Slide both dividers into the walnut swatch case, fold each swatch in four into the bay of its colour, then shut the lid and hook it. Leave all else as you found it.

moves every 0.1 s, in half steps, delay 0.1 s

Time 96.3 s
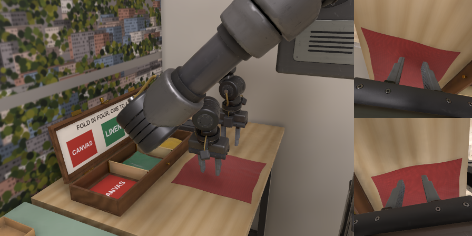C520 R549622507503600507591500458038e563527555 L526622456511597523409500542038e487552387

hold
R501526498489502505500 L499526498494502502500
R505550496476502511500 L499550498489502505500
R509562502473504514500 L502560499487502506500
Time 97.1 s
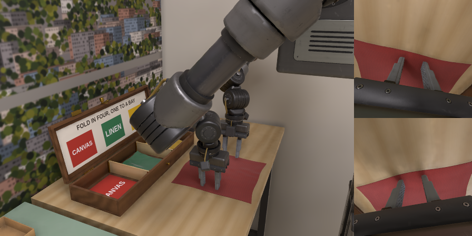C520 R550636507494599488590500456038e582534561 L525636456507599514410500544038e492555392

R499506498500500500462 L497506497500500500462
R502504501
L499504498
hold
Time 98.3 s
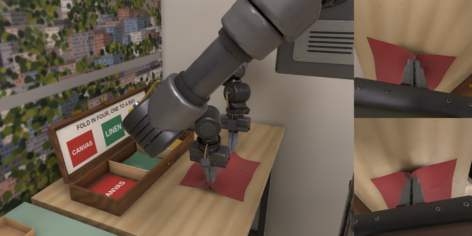C520 R552625506496599486590498456002e581527564 L527625455511597523410500544002e488554385

R524420491498498492500 L521420487518500491500
R533424486498500492500 L532424482518500489500
R541432482498500492500 L540430480518500489500e484490465
R541442482 L539442478516500491500
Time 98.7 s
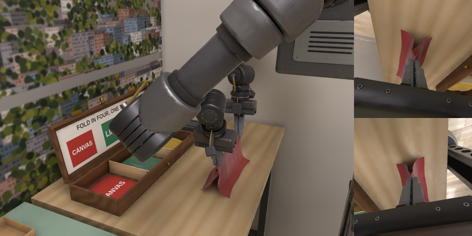C520 R558609503500599484590493456002e580520567 L533609452518592535410500544002e484552378

R533456486498498494500 L530456483513500494500
R519476492 L518474489
hold
hold
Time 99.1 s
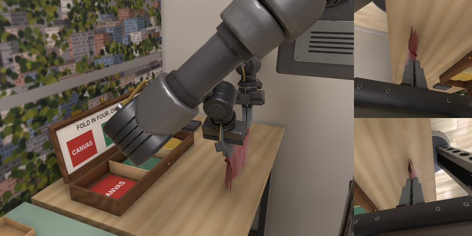C520 R562603501502599483590491457002e579517568 L537603450520589541410500544002e483551375

hold
hold
L501500498
R500500500 L501500496
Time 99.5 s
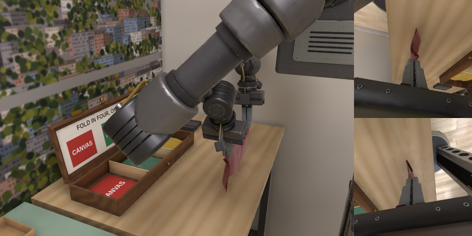C520 R562603501503599483590490457002e579517568 L537603450520589541410500544002e483551375

R492500486 L491502482498502499500e484482488
R481502462500500500500 L478502461493502498500e468468470
R467502439498500501500 L465502437491502498500e466464449
R459502424 L458502421491502496500e473468431
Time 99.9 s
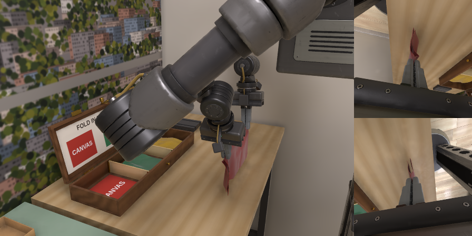C520 R559603495502598482590490457002e571519564 L534603443521590538411502545002e479547370

R455502417498500501500 L454504415489502497500e475468422
R455504417498500501500 L454502413489502497500
R454506422496500501500e422512433 L453504418487502500500
R453510426496500499500e433514436 L453510424487502498500
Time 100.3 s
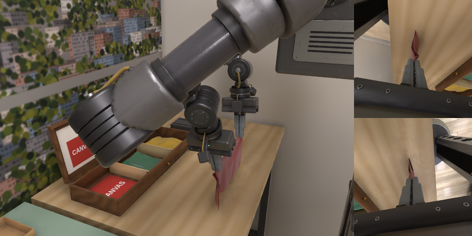C520 R550604478502598481590490457002e554523551 L525604426523592531411507545002e475540354

R447524447e456518450 L446524445487502498500
R442540473497500497500 L440540472489502497500
R439550499496500495500 L437550498489502497500
R440554517496500493500 L439552514489502497500
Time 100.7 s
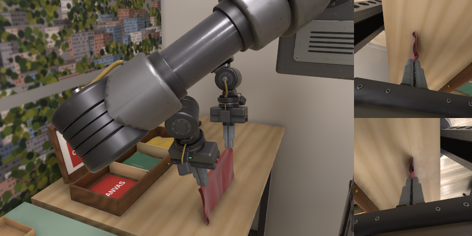C520 R539611471504598478590487457002e549527544 L513611419526594524412513546002e475537347

R441552528496500495500 L441550526487502500500
R442552529498500494500 L439552528487500500500
R442552529498500494500 L441550528489500499500
R442550529498500494500 L441550526489502497500
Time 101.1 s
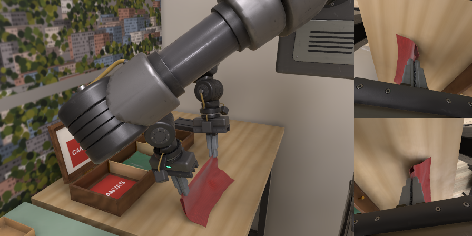C520 R527621476509597476589482458002e548530541 L502621425527595516413518545002e474539356

R441550532498498494500 L439550528489502497500
R441550532498498494500 L440548530489502499500
R441546534498500494500 L440544530489502499500
R443536531498500494500e469500457 L441536528489502499500
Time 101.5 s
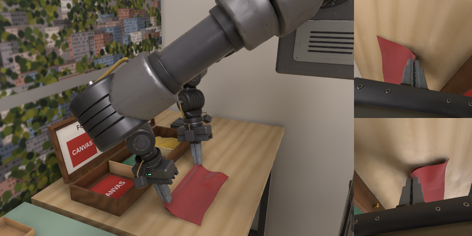C520 R515631482513596474588477459002e544532535 L490631431530595509414523545002e474540369

R450528527499500496500e469498457 L449528523489502499500
R457520523499500498514 L456520519492500500514
R473512514499500498500 L470512513
R486506508 L486504508
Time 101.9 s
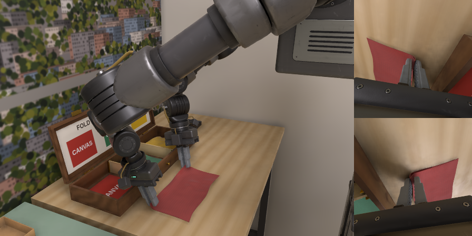C520 R506635486516595473588474459016e539531527 L481635434531595504414526544016e474539381

hold
hold
hold
hold
hold
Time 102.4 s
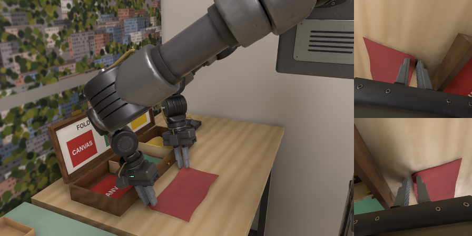C520 R506635487516595473588474459016e539532526 L480635435530595504414526544016e474538382

R499500498
hold
hold
hold
R493488504506492507500 L493490504502494506500
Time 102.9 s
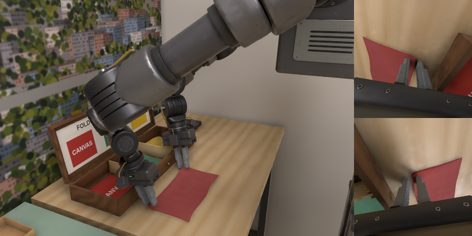C520 R506635486516595473588474459016e539532526 L481635435530595504414525544016e474539382

R487476506513482515500 L487476506501486512500
R487452504525468528500 L495452504505474524500
R492438494533458534528 L510438499509462531528
R478444483537456533500 L543448498515454535500e502510420
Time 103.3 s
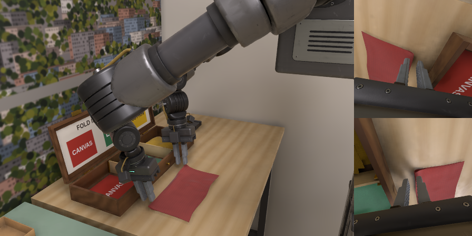C520 R503629487505599487596491472016e537525531 L479629436518598509407514533016e472537371

R466466477536456529500 L573468501519448536500
R459486466533452521500 L592488507524442531500
R461496459536446515500e449484404 L592494515528436523500
R471500450535440506500e451486391 L586498523530434510500
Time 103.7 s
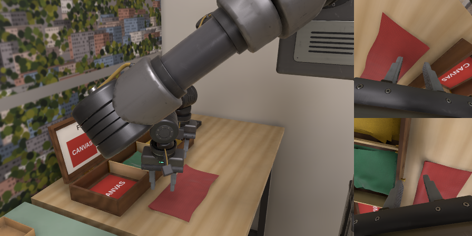C520 R497622482487599510599512506044e528520518 L494623437489596524401490496044e479547362

R481500443533434499500e462492390 L579498527532432501500
R491500442526428490500e479506414 L565500529527428494500
R496500443516426483500e491512442 L555502532522426489500
R499504448504426478500e497510470 L542502538514426490500
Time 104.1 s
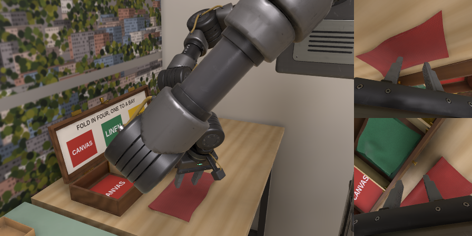C520 R493622470481596522585504553044e523520501 L508622442474591533415495447044e494560361

R503504453495428476500e500508487 L532502539505430490500
R503504462492438479500e504510501 L525504528502438491500
R504502470490452486500e501502504 L518502520500452494500
R501502481493472492500e499498504 L509500510499472498500
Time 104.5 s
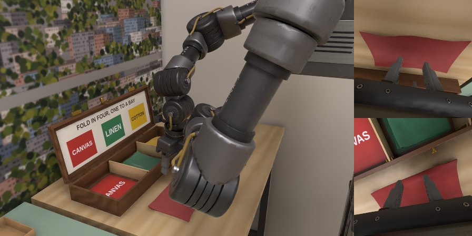C520 R494623462488598512552496585044e523521499 L514623448467592523448503415044e517573366

R500500492 L501500504
hold
hold
hold
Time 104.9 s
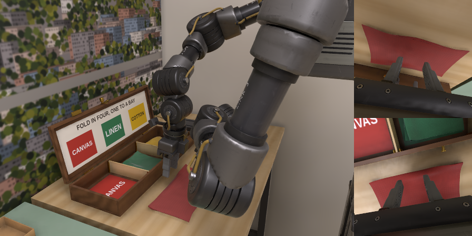C520 R494623460489599509544496590044e523521499 L515623449466592520456503410044e519575367

hold
hold
hold
hold
R511522495490500486500 L505518496490500488500
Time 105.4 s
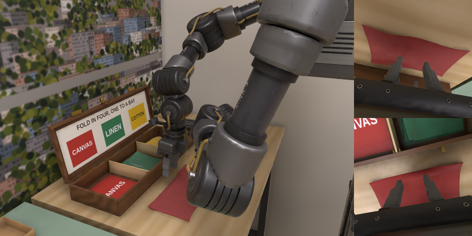C520 R494623460489599509544496590044e523521499 L515623449466592520455503411044e519574367

R520544490481502476500 L510538493484502480500
R519554492484502480500 L514552492487502483500
R510550497 L508550498
R501544498 L499544498498500499500
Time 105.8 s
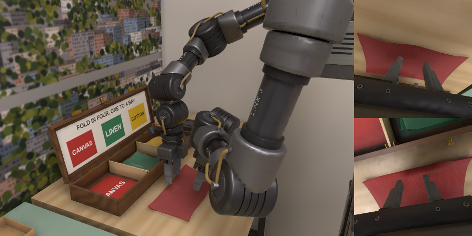C520 R497632459501600500545499589044e526528498 L517631449475596513455500411044e525577369

R498536499 L497538497
R498520501 L501522498
R502508501499500502490 L502508499502500499460
R501508502500500500490 L501508498500500500490
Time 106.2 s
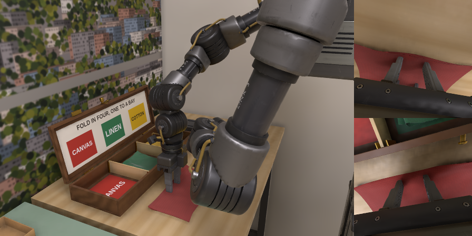C520 R497637458501600500545500589044e527530496 L517636448475596513455500411044e520575369

R499508502500500500490 L501508498499500498490
L503508497499500498490e495498504
R501508502500500500490 L501508498499500498490e493496504
R501508502499500498490 L501508498499500498490e494498502
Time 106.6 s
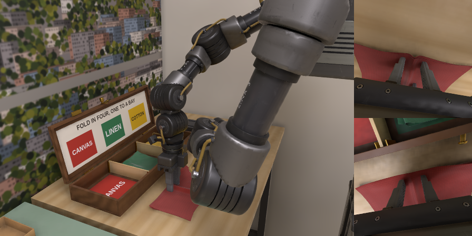C520 R497637458500600500545500589035e527530496 L517636448475596513455500411031e519574370

R499508502500500500490 L502508499499500498490e499500498
R499508502500500500490 L502508499500500500490
R501508502500500500490 L501508498499500498492
R501508502500500500490 L501508498499502498492
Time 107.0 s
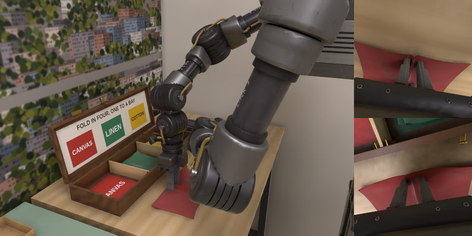C520 R497637458501600499545500589025e527530496 L517636448474596513455500411009e519574369

R499508502500500500491
R499508502500500500492
R501508502500500500492
hold
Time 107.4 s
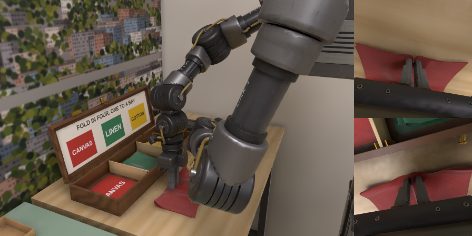C520 R496637458500600499545500589008e527530496 L517636448475596513455500411007e519574369

hold
hold
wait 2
R501486502502500501500 L502486499501500502500
R501464502505500503500 L500464500503500503500
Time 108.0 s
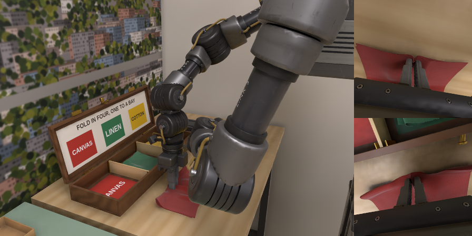C520 R497636458500600500545500589007e527530497 L517635448475596513455500411006e520575369

R500440500507500504495 L499442502507500504495
R502428499510500505500 L500430500508500506500
R501422498510500505500 L502424499509500508500
R502424499510500505500 L500424500509500508500
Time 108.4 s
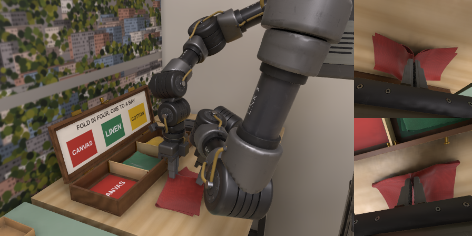C520 R497623458496600506545496589002e524522500 L517622448471594518454503411003e530578366

R502424499508500506500 L498426501510500507500e556510498
R500428500508500506500 L496428499509500508500e552508501
R500436500507500504500 L498436501506500507500
R502450499507500502500e484452488 L500450500506500505500
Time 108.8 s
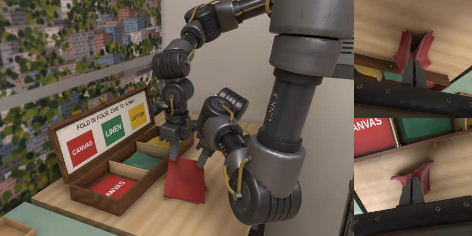C520 R497608458492599511545494589002e521512501 L516608448467591524454507412003e541579366

R502472499e488466487 L500472500
Re493482492
hold
hold
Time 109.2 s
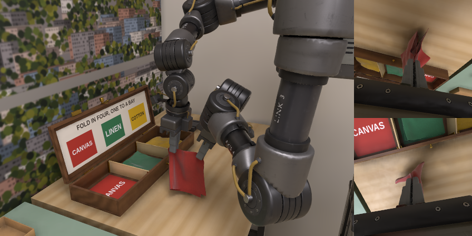C520 R497604458492599513545492589002e519508500 L516604448466591526454508412003e543580367

hold
hold
hold
R501500498 L502500499
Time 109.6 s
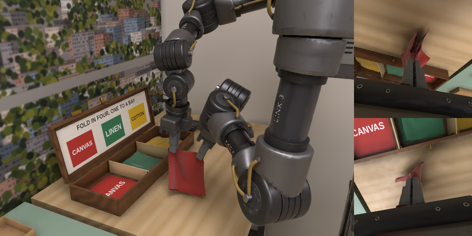C520 R497604458492599513545492589002e519508500 L516604448466591526454508412003e543580367

hold
R502500499
hold
hold
hold
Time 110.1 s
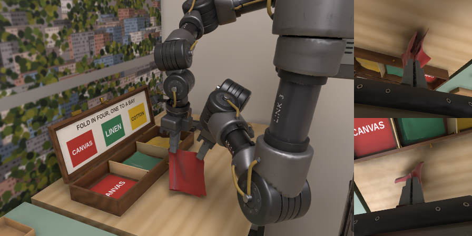C520 R497604458492599513545492589002e519508500 L517604448466591526454508412003e543580367

hold
hold
hold
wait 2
R495500497493522506500 L485500484493520506500
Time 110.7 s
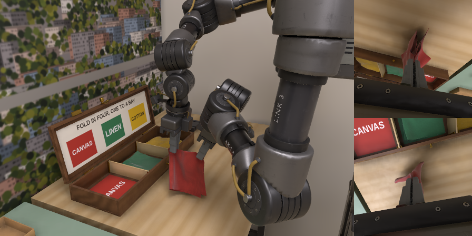C520 R497604458492599513545492589002e519508500 L517604448466591526454508412003e543580367

R490500495487544512500 L468500470486542510500
R488500493481560514500 L454500457481560512500
R486498489477566515500 L447496453477568515500e577502500
R488500489472572517500 L445498454474570518500e571500521
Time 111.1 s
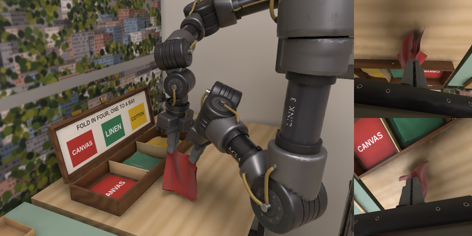C520 R495604457486599505575507566002e521512506 L508605441470591527424494435003e553580364

R490500486470572519500 L445498460471566521500e540500530
R489500484466572520500 L441496463467564522500
R489500478464572521500 L435496463463568521500
R490500474463572521500 L435498465463568521500
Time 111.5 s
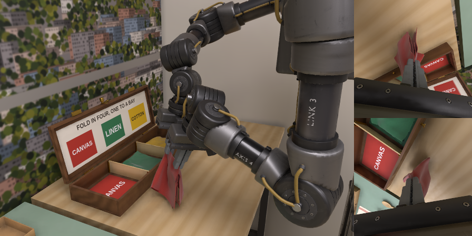C520 R493604453472596493594528517002e527520515 L496604433468592521406472480003e560580371

R491498469463572521500 L437498470464566521500
R483500472464568519500 L429500479466566520500
R475504478466562518500e532548509 L423504487467562516500
R458510498476544509500e519526507 L422508504476544509500
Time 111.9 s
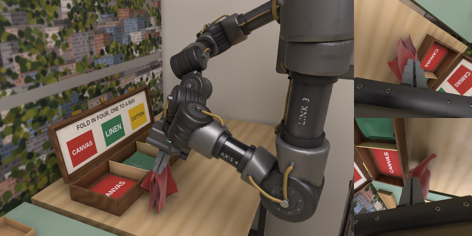C520 R489604448455588487585538464002e534531518 L482605428464592515413461530003e551580374

R444514516486524502500e506506507 L425512520485524500500
R436516529493508496500e497492505 L429516529494510495500
R433518534496500495500e492486500 L433518534498502494500
R433522534 L433520534499500496500
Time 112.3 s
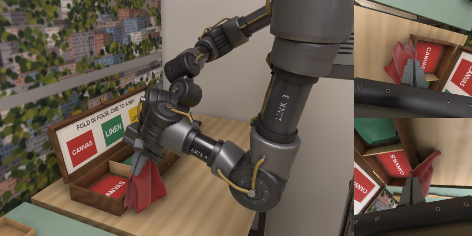C520 R477608452455588486581534453002e534530519 L468608433467594512416465542003e536578380

R434526532 L435524534498500501500
R438532531500500508500 L437532533500500508500
R442540529501500516500 L443540531503500516500
R444546529500502521500 L446548528504500520500
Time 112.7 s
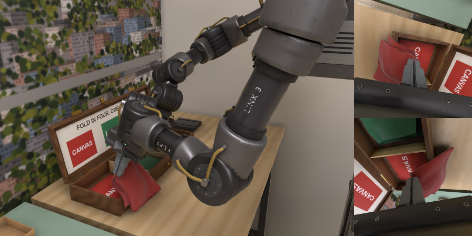C520 R464614459451586486580537453002e534532517 L454614440463592511418462542003e514572372

R446548528500502521500 L449552525504500520500
R449548525501500518500 L450550523502500514500
R453546524500500513500 L453548524501500510500
R457544523500500506500 L457546525502500506500
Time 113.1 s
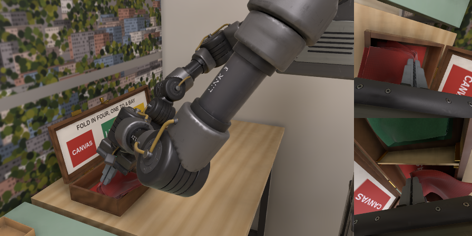C520 R453624464442580486575546452002e535537511 L443624445453588511422453542003e496562368

R459546523 L459544523
R461540518 L464538521
R470532513501500502514 L472532517500500500513
R481516508 L486520510
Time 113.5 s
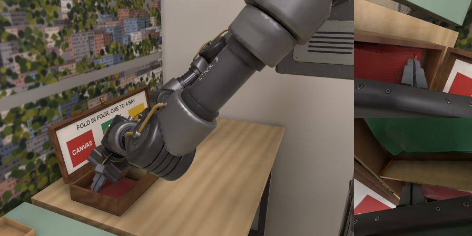C520 R445632468441579486574547452005e534540499 L436632448452587511423452542009e492559376

R493508504 L493508506
hold
hold
hold
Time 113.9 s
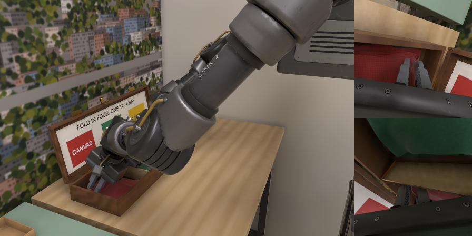C520 R444632469440579486574548452016e534541496 L435633449452587511423452542016e492559378

hold
R493504504 L492500507
R485496506 L486492510
R491470505 L492466507
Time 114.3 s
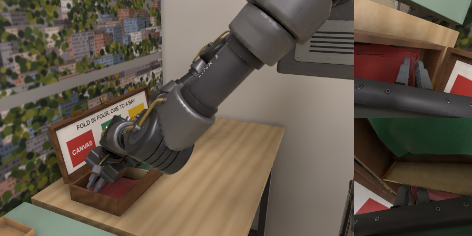C520 R443632469440579486574547452016e533540495 L433632450452587511423452542016e491558379

R505440496e489460576 L507438496
R534420494 L529422477
R562418492500500500514 L544418458502500501540
R582426503497504497500 L549418454510488499540
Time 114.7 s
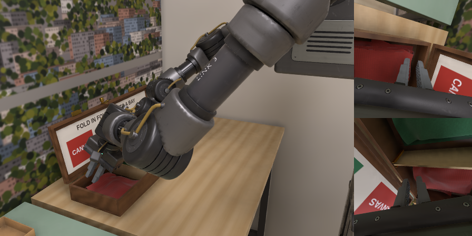C520 R449618469440579486574547451016e533533514 L438618446452587512423452541018e494560370

R589436513493508492500 L544414464520472496540
R594454535487516483500e537480589 L530420487529456493530
R591464555483524478500e541482584 L515430508535448492500
R591472569480530475500e545484576 L507438523539446491500
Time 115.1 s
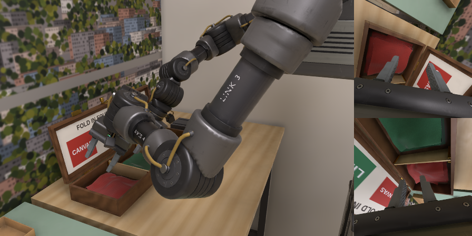C520 R467608475446583486572537440030e541528533 L444602442451586516414450511062e507569370

R590474574481534472500 L504438528541444490500
R590476572483534472500 L503438526538446489500
R589478570486536475500 L503440526538446489500
R590480572490538480500 L500440527540446488500
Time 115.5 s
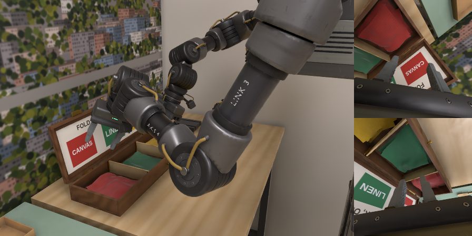C520 R485602490458590488559517421030e551525547 L445589448451585521416460464062e513571379

R590482574494540485500e554482557 L496440530540448486500
R590484574497540490500e557480554 L490442538537448483500
R593486575501542496500e561482551 L478444546534446480500
R592488573504542501500 L459454558525450478500
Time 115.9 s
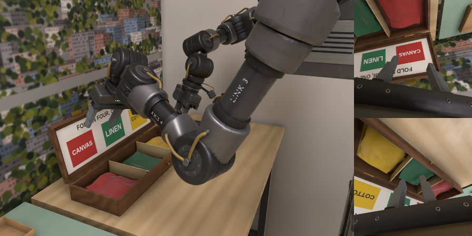C520 R503599504462592496536511407030e563522558 L442577455452584525433484427062e511568389

R590490574508542506500 L441466567515456475500
R588490574510542512500 L438476564508466477500
R588490574508542514500 L447484553503474480500
R579490562506536515500 L469492530501486489500
